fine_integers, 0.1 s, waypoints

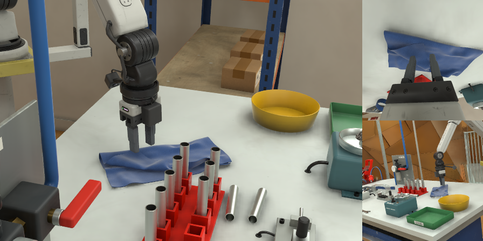R 512 171 941, -1 6 -100, -26 96 6, 29. Camera 1230 -190 1374, -77 48 -43, 51 86 4
51173,17109,94100,4066,-31096,-994,2893

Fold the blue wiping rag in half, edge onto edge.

51392,17315,92296,6198,-30701,-1063,2893
